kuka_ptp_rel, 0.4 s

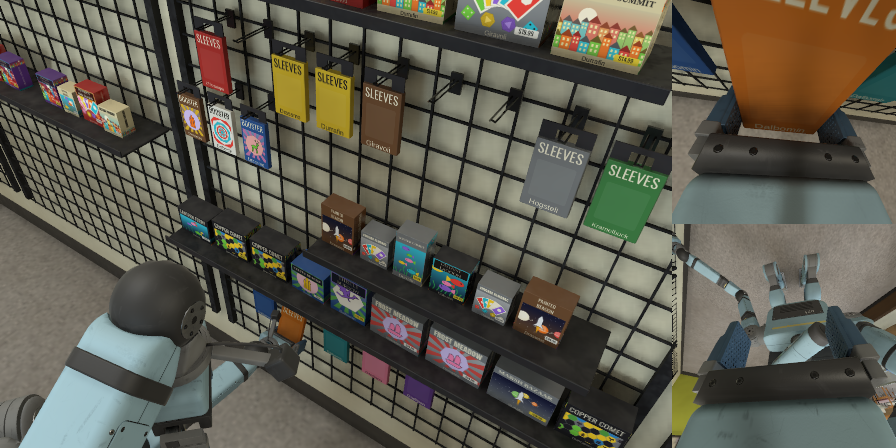R joints 157 0 -113 54 156 -115 55, 432 18 1462, 0 0 -100, 0 -100 0, 94. L joints 11 18 32 75 -7 -36 18, 577 761 600, 61 61 -51, 71 -71 0, 87. Torso joints 149. Camera 522 -309 1990, 14 74 -65, 98 -18 0

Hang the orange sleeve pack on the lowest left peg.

L: PTP_REL {A1 4.85, A2 -0.64, A3 3.15, A4 -10.26, A5 -8.35, A6 16.97, A7 2.63}
L: GRIP(80.8)
